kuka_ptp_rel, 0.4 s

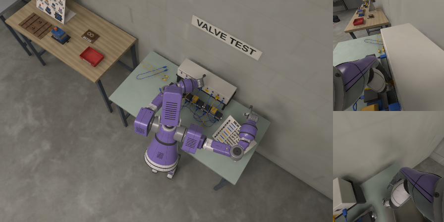R joints 61 101 -40 95 96 -66 78, 420 -521 326, 30 54 -79, 39 -82 -42, 14, tips 15 27 124, 15 68 125, 7 43 74, -10 40 66. L joints 97 -7 -83 48 49 -93 145, 620 -54 187, 32 -31 -90, -15 -95 27, 0, tips 12 -38 124, 15 -60 126, 7 -45 63, -10 -43 55. Torso joints 495. Base. Camera -582 -171 2198, 39 12 -91, 35 -94 2

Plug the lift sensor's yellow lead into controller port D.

R: PTP_REL {A1 0.74, A2 -0.06, A3 1.66, A4 2.68, A5 1.12, A6 -1.78, A7 -1.78}
L: PTP_REL {A1 -0.24, A2 1.66, A3 0.10, A4 3.66, A5 -0.08, A6 -1.32, A7 1.46}
L: SET_thumb({thumb_x -4.0, thumb_y 13.0, thumb_z 7.5})
L: SET_index({index_x -3.6, index_y -14.7, index_z 9.3})
